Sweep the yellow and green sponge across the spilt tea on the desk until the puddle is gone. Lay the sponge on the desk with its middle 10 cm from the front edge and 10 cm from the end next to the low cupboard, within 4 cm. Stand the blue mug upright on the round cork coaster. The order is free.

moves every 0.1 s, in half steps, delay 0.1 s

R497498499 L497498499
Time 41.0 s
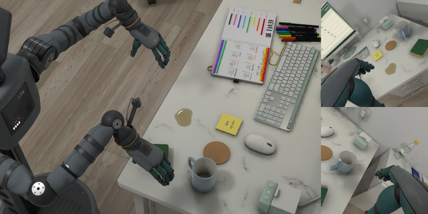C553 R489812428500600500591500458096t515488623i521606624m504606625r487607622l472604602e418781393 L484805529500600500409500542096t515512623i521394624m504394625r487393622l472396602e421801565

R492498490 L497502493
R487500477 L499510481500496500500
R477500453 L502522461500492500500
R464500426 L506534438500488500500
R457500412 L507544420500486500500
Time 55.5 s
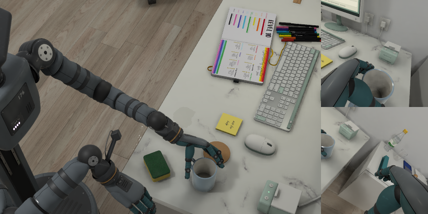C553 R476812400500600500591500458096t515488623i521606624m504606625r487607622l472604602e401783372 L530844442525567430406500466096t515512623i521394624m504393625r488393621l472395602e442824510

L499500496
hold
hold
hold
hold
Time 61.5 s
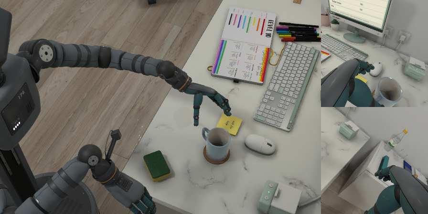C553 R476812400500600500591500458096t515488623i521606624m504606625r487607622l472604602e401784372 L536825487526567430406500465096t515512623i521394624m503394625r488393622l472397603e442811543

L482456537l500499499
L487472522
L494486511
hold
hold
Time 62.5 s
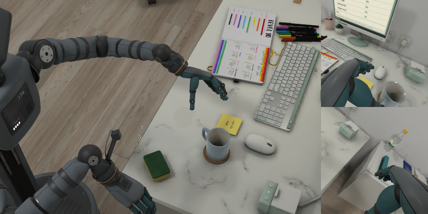C553 R476812400500600500591500458096t515488623i521606624m504606625r487607622l472604602e401784372 L534818493526567430406500465096t515512623i521394624m503394625r488393622l473399604e441807548

hold
hold
hold
hold
hold
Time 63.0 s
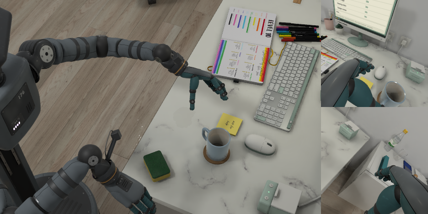C553 R476812400500600500591500458096t515488623i521606624m504606625r487607622l472604602e401784372 L534818493526567430406500465096t515512623i521394624m503394625r488393622l473399604e441807548

hold
hold
hold
hold
hold
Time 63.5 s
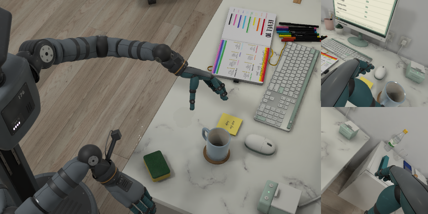C553 R476812400500600500591500458096t515488623i521606624m504606625r487607622l472604602e401784372 L534818493526567430406500465096t515512623i521394624m503394625r488393622l473399604e441807548

hold
hold
hold
hold
hold
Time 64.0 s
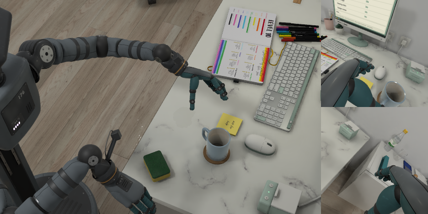C553 R476812400500600500591500458096t515488623i521606624m504606625r487607622l472604602e401784372 L534818493526567430406500465096t515512623i521394624m503394625r488393622l473399604e441807548

done
